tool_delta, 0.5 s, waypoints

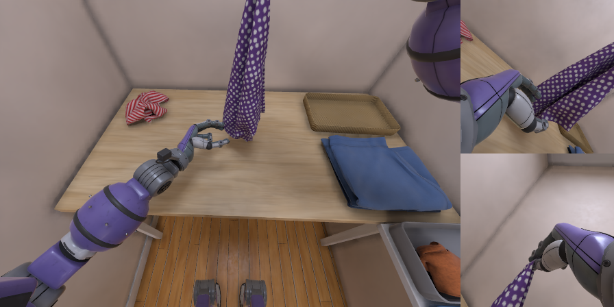R 52 26 395, -47 57 67, -33 -82 47, 0, tips 13 40 125, 24 49 125, 7 52 126, -10 43 56. L -24 368 336, 95 14 27, 27 0 -96, 46, tips 15 -16 124, 23 -77 126, 6 -77 125, -10 -40 66. Base. Head 0 54. Camera 1317, 0 81 58, 100 0 0

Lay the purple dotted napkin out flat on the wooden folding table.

R500500500t504522492i497490496m499490495r500500500 L498510553500500500501t501500501i500500499m500500500r500500500
